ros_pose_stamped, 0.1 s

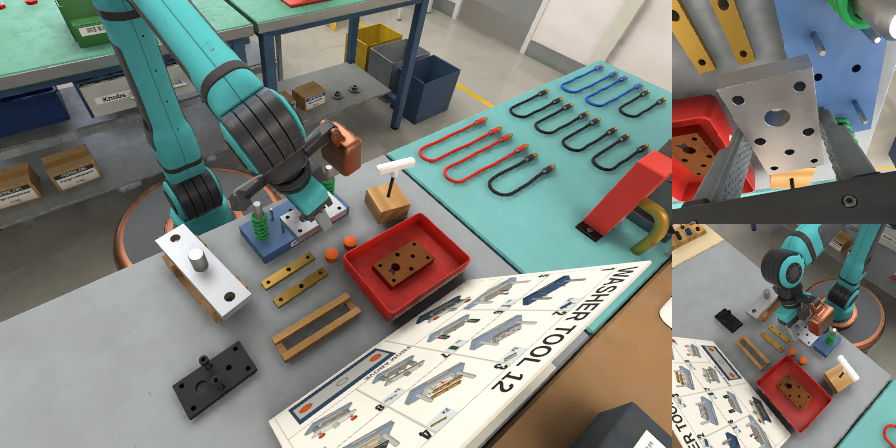R 529 146 91, -5 36 -93, -99 -14 0, 56. Camera 892 -63 575, -51 37 -77, 52 85 6
pose: {position: {x: 0.5293, y: 0.1455, z: 0.0905}, orientation: {x: -0.742, y: 0.645, z: 0.138, w: 0.120}}
gripper: {position: 0.0559}

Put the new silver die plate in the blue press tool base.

pose: {position: {x: 0.5039, y: 0.1417, z: 0.0925}, orientation: {x: -0.742, y: 0.645, z: 0.139, w: 0.120}}
gripper: {position: 0.0458}
